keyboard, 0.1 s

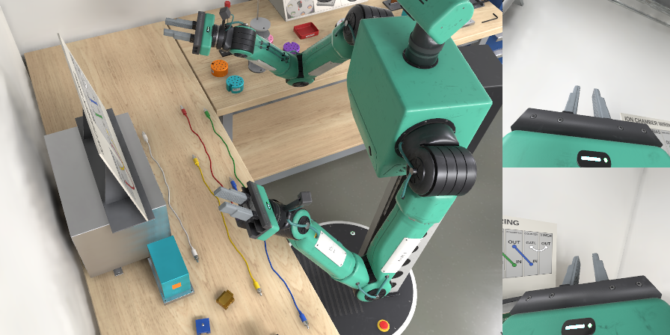R -195 870 1163, -98 -18 2, 8 -31 95, 25. L -22 797 542, -68 -70 -21, -29 -1 96, 25. Base. Camera 1327, 3 79 61, 100 -4 0

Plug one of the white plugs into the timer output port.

R> d6 f28 s6 k1 l7 L> a13 f26 s1 i1 q1 l6
